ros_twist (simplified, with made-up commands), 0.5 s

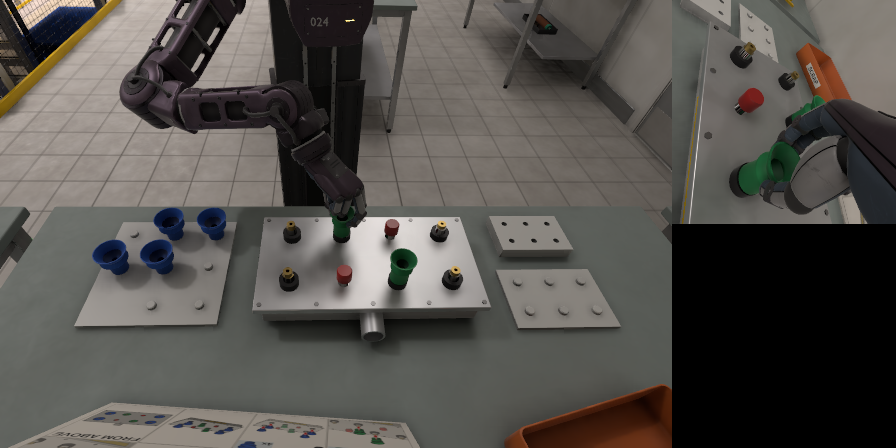R 483 -51 117, 12 -2 -99, 69 72 7, 24, tips 13 21 104, 20 57 105, 5 58 105, -9 36 47, -18 35 43. Base. Camera 914 -160 583, -65 15 -74, 19 98 3

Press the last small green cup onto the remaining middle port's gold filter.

twist: {linear: {x: -0.003, y: 0.000, z: -0.022}, angular: {x: 0.00, y: 0.00, z: 0.00}}
gripper: {position: 0.009}
thumb: {thumb_x: 0.000, thumb_y: -0.008, thumb_z: 0.003}
index: {index_x: 0.001, index_y: 0.003, index_z: 0.002}
middle: {middle_x: 0.001, middle_y: 0.005, middle_z: 0.002}
ring: {ring_x: 0.000, ring_y: 0.000, ring_z: 0.000}
little: {little_x: 0.000, little_y: 0.000, little_z: 0.000}
cmd_vel: {linear: {x: 0.000, y: 0.000}, angular: {z: 0.000}}
